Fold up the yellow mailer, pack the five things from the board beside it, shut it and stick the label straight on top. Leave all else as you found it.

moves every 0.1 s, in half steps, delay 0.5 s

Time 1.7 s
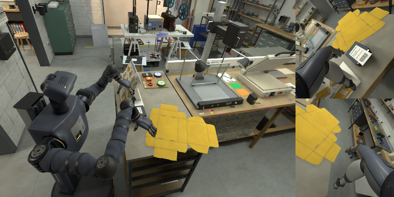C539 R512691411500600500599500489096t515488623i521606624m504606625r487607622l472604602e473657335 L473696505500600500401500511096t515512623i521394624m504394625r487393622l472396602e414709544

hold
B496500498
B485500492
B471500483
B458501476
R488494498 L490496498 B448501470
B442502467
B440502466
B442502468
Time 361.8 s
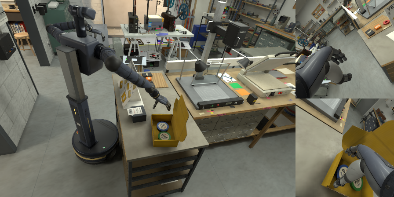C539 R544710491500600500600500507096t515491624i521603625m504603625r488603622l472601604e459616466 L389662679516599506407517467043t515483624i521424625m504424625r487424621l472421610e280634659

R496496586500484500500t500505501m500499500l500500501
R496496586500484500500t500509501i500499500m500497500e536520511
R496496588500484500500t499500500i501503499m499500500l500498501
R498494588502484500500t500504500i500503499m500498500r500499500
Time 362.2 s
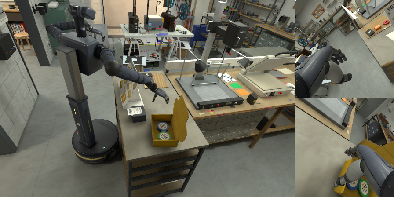C539 R543708510500600500599500513094t515492624i521602626m504601625r488602622l472601604e462620466 L389662679516599506407517467043t515483624i521424625m504424625r487424621l472421610e280634659

R498492586502484500500t500495499i500506498m500499500
R496492584500484502500i500504498r500498500l500501500
R494494586500482500500
R490500586500478500500
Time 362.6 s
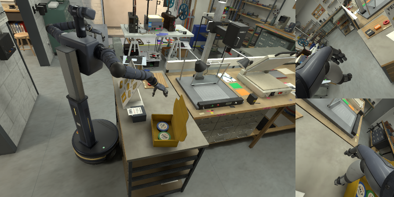C539 R542707528500600499597500525082t515500625i520596627m504599625r488601622l473599605e470624469 L389662679516599506407517467043t515483624i521424625m504424625r487424621l472421610e280634659

R484502584500472500500e545518529
R480502580500466500500t500501500m500499500l500499500
R476500581500464500500t500503500i501507498
R474502581500462500500t500512501i500502499m500497500
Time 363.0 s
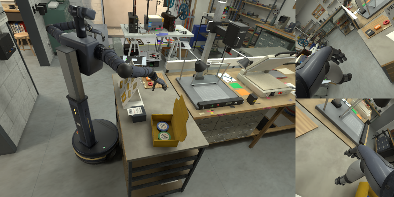C539 R541706550500600500592500538086t515496625i520596627m504599625r488599622l473599605e481626475 L389662679516599506407517467043t515483624i521424625m504424625r487424621l472421610e280634659

R472502581502462500500t500499500i500503499m500499500
R474502581502462500500t500497500r500499500
R474500583500462500500t500494499
R474500583500464500500t500498499l500500501
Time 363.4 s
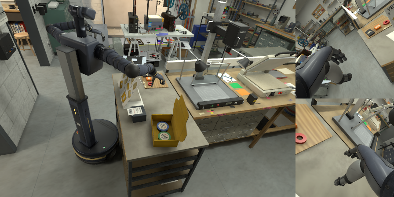C539 R537706568500600499581500559085t515497625i521596627m504598625r488599622l473598605e491629482 L389662679516599506407517467043t515483624i521424625m504424625r487424621l472421610e280634659

R472500583500464500500
R472500583502462500500i501506498r499499500
R474500583502462500500t500508501i500505499m500497500
R474502583500462500500t500501500i500506498m500499500
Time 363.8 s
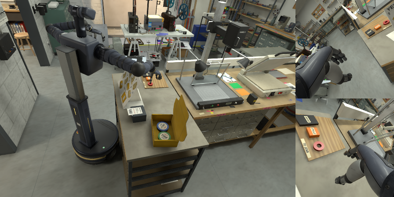C539 R531706585500600500560500580083t515497625i520595627m504597625r488598622l473598605e500631491 L389662679516599506407517467043t515483624i521424625m504424625r487424621l472421610e280634659

R474500581500464500500i500503498
R474498579500464500500i500501499l500499501
R474498581502462500500
R476498583502462500500r500499500
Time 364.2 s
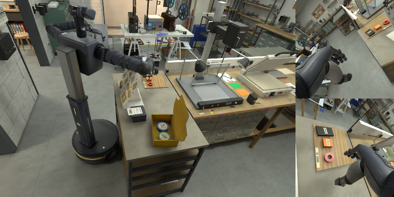C539 R525706601500600500539500592084t515497624i521596627m504597625r487597622l473598606e508636504 L389662679516599506407517467043t515483624i521424625m504424625r487424621l472421610e280634659

R478502581500464500500e520510582
R480510580500466500500t500503501i501508498m500499500
R490522576500474500500t501511501i500504499m500497500
R500540570500482500500t501500500i500503498m499500500
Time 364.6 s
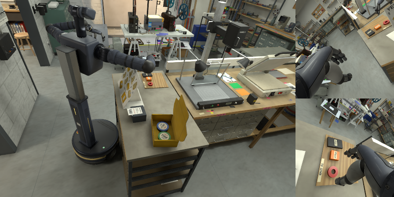C539 R520706619500600500512500599082t515498624i520595627m504595625r487597622l473597606e515640519 L389662679516599506407517467043t515483624i521424625m504424625r487424621l472421610e280634659

R507550564502484500500t500496499i500499499m500501500
R509550560502486500500i500498499
R509546556502488498500i500497500
R509542552502490498500
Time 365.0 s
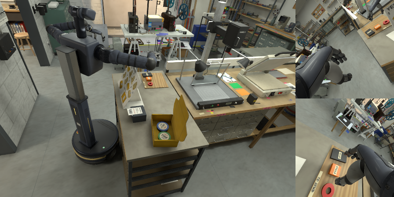C539 R515708637500600500486500599082t515500625i521599626m504595625r487596622l473595607e518643538 L389662679516599506407517467043t515483624i521424625m504424625r487424621l472421610e281635659

R505534544500492500500
R503524534500494500500
R500514516
R500504504
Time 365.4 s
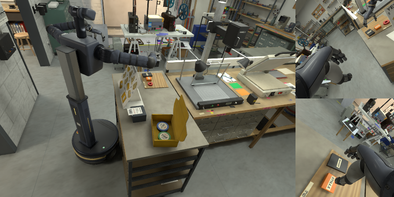C539 R517718650499600500474500597083t515498624i521597625m504595625r487596622l473595607e517650554 L389662679516599506407517467043t515483624i521424625m504424625r487424621l472421610e281635659

hold
hold
R500506500500498500500
R500512500
